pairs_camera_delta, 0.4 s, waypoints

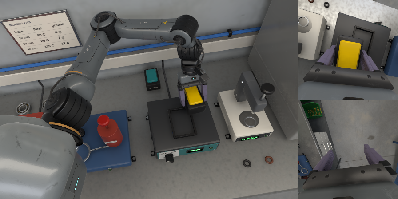R 91 528 290, 21 49 85, 14 84 -52, 94. L 173 0 884, 17 83 53, -97 23 -5, 76. Base. Camera 1818, -8 -54 -84

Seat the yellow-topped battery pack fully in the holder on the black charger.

R: position x=+0 y=+0 z=+0 | L: position x=-41 y=+58 z=-21 rotation rx=+0.3 ry=+2.4 rz=+4.3 grip=-10 | base forward=+0 left=+0 turn_left=+0.0
